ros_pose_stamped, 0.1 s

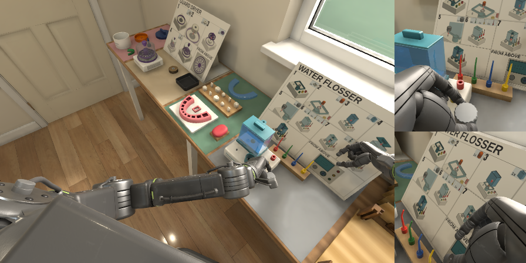R 540 -264 175, 1 50 -87, 100 -3 -1, 12, tips 12 22 105, 12 57 106, 5 37 62, -9 34 55, -18 32 50. L 440 -89 116, 11 -63 -77, -98 -18 1, 13, tips 13 -21 104, 14 -56 105, 5 -38 53, -8 -35 47, -18 -35 43. Base. Camera 122 25 684, 56 22 -80, 37 -93 0
right_pose: {position: {x: 0.5402, y: -0.2635, z: 0.1749}, orientation: {x: -0.695, y: -0.671, z: -0.184, w: 0.181}}
right_gripper: {position: 0.0121}
right_thumb: {thumb_x: 0.0124, thumb_y: 0.0220, thumb_z: 0.1046}
right_index: {index_x: 0.0125, index_y: 0.0567, index_z: 0.1056}
right_middle: {middle_x: 0.0052, middle_y: 0.0366, middle_z: 0.0623}
right_ring: {ring_x: -0.0085, ring_y: 0.0339, ring_z: 0.0555}
right_little: {little_x: -0.0182, little_y: 0.0324, little_z: 0.0505}
left_pose: {position: {x: 0.4396, y: -0.0887, z: 0.1162}, orientation: {x: 0.722, y: -0.602, z: 0.260, w: 0.221}}
left_gripper: {position: 0.0133}
left_thumb: {thumb_x: 0.0126, thumb_y: -0.0209, thumb_z: 0.1043}
left_index: {index_x: 0.0137, index_y: -0.0560, index_z: 0.1053}
left_middle: {middle_x: 0.0054, middle_y: -0.0376, middle_z: 0.0526}
left_ring: {ring_x: -0.0083, ring_y: -0.0355, ring_z: 0.0475}
left_little: {little_x: -0.0184, little_y: -0.0352, little_z: 0.0430}
base: {forward: 0.0000, left: 0.0000, turn_left: 0.000}

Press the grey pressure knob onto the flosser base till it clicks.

right_pose: {position: {x: 0.5403, y: -0.2636, z: 0.1750}, orientation: {x: -0.695, y: -0.672, z: -0.183, w: 0.181}}
right_gripper: {position: 0.0117}
right_thumb: {thumb_x: 0.0124, thumb_y: 0.0216, thumb_z: 0.1046}
right_index: {index_x: 0.0124, index_y: 0.0563, index_z: 0.1055}
right_middle: {middle_x: 0.0052, middle_y: 0.0368, middle_z: 0.0622}
right_ring: {ring_x: -0.0086, ring_y: 0.0339, ring_z: 0.0556}
right_little: {little_x: -0.0178, little_y: 0.0329, little_z: 0.0502}
left_pose: {position: {x: 0.4786, y: -0.0337, z: 0.1285}, orientation: {x: 0.747, y: -0.571, z: 0.271, w: 0.206}}
left_gripper: {position: 0.0001}
left_thumb: {thumb_x: 0.0144, thumb_y: -0.0382, thumb_z: 0.0994}
left_index: {index_x: 0.0156, index_y: -0.0391, index_z: 0.1000}
left_middle: {middle_x: 0.0054, middle_y: -0.0376, middle_z: 0.0532}
left_ring: {ring_x: -0.0083, ring_y: -0.0349, ring_z: 0.0480}
left_little: {little_x: -0.0182, little_y: -0.0354, little_z: 0.0431}
base: {forward: 0.0000, left: 0.0001, turn_left: 0.000}
